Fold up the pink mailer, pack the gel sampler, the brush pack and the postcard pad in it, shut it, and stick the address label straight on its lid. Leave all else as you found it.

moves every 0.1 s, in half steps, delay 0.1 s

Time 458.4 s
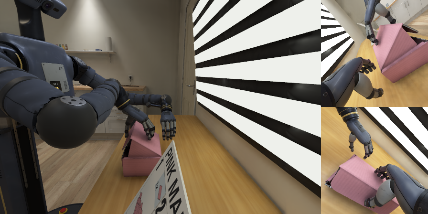C513 R478562398496600500600504506084t515499624i521602625m504596625r487593622l473593608e458520316 L508577427502596473496527596062t515491624i521414625m504414625r487414622l473412609e439539500

L497518452
L491512459
L490508473
hold
hold
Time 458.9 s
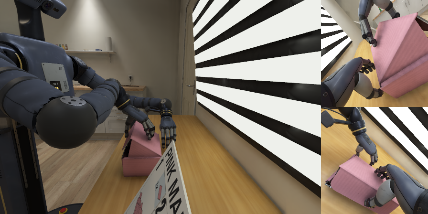C513 R478562398496600500600504506084t515499624i521602625m504596625r487593622l473593608e458520316 L506580416501596474496526596062t515491624i521414625m504414625r487414622l473412609e441541494

hold
L498500500
L494500498
L492500499502498502500
L492500499
L494498498500500500500
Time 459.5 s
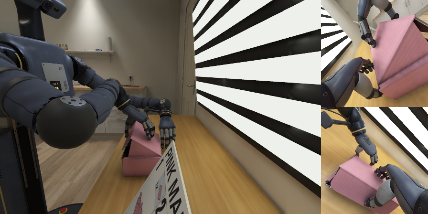C513 R478562398496600500600504506084t515499624i521602625m504596625r487593622l473593608e458520316 L505580416501597474495526596062t515491624i521414625m504414625r487414622l473412609e441542494

L498500500
hold
hold
R502504500500500498500
R506506500 Li500501500
R506508502
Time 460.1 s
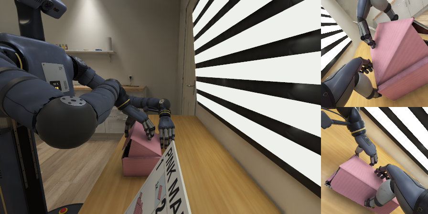C513 R478562398497600500600503506084t515499624i521602625m504595625r487593622l473593608e458521316 L504580416501597474495526596062t515491624i521414625m504414625r487414622l473412609e440542495

R508508501500500498500
R508508501
R508508501
R506508500
R504508500500500498500
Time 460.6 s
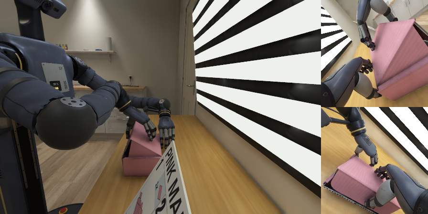C513 R480563398497600500600503506086t514497624i521602625m504595625r487593622l473593608e458521316 L504580416501597474495526596062t515491624i521415625m504414625r487414622l473412609e440542495

R504508500m500499501
hold
hold
Li500500501
hold
R502506500
